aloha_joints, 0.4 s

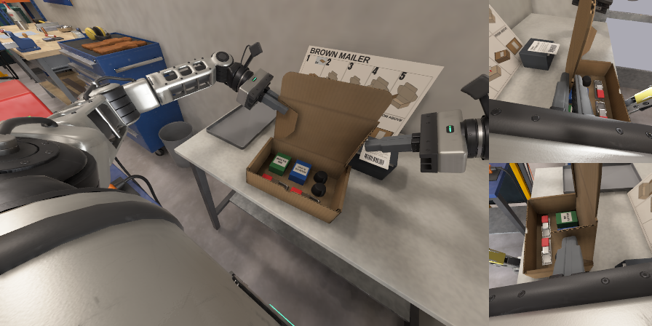R joints 71 38 -63 92 -68 62 -56, 488 -23 1043, 2 82 -57, 98 8 16, 0. L joints 63 60 -59 84 142 -67 96, 502 201 1055, 12 -93 -34, -99 -7 -15, 7. Torso joints 414. Base. Head 36 48. Camera 104 46 1285, 54 39 -74, 59 -81 0
[1.101, 1.053, -1.033, 1.468, 2.479, -1.166, 1.674, 0.06, 1.234, 0.668, -1.108, 1.613, -1.190, 1.079, -0.970, 0.00, 0.414, 0.000, 0.000, 0.000, 0.628, 0.837]

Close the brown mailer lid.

[0.954, 1.186, -0.963, 1.688, 2.496, -0.979, 1.455, 0.00, 1.141, 0.781, -1.113, 1.849, -1.352, 0.882, -1.016, 0.00, 0.414, 0.000, 0.000, 0.000, 0.631, 0.836]
